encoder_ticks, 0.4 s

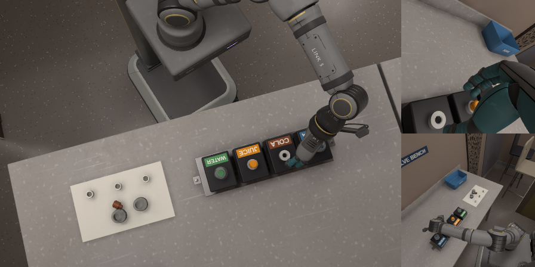R joints -55 46 -60 75 3 68 77, 558 57 164, 0 1 -100, 34 -94 -1, 52, tips 12 7 104, 18 71 105, 3 72 105. Torso joints 538. Base. Camera 484 -203 1094, -11 8 -99, 54 84 0
1420,2570,1361,2905,2086,2823,2923,52,12,7,104,18,71,105,3,72,105,538,0,0,2048

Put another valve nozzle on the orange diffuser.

1450,2477,1313,3071,2042,2700,2845,53,12,6,104,18,72,105,3,72,105,538,0,0,2048
